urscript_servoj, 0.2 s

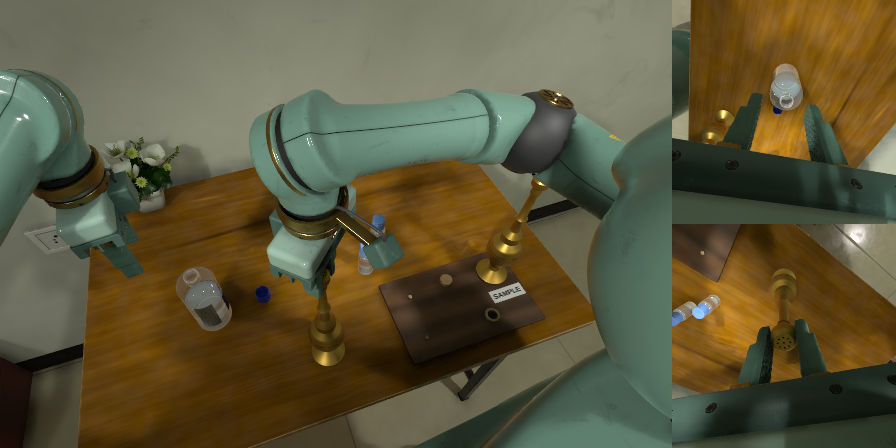R joints 106 -10 -73 89 142 -137 -72, 408 115 254, 0 0 -100, -67 74 0, 24. L joints 104 56 -67 98 148 -144 -170, 534 329 263, 0 0 -100, 100 3 0, 44. Torso joints 188. Camera 169 181 678, 57 -22 -79, -38 -92 -2
servoj([1.8578, -0.1710, -1.2682, 1.5467, 2.4772, -2.3872, -1.2577]) # right
rq_move(200) # right
servoj([1.8075, 0.9817, -1.1754, 1.7059, 2.5915, -2.5074, -2.9709]) # left
rq_move(153) # left
set_torso([0.188])

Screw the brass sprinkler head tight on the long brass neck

servoj([1.8506, -0.1688, -1.2697, 1.5515, 2.4702, -2.3850, -1.2573]) # right
rq_move(255) # right
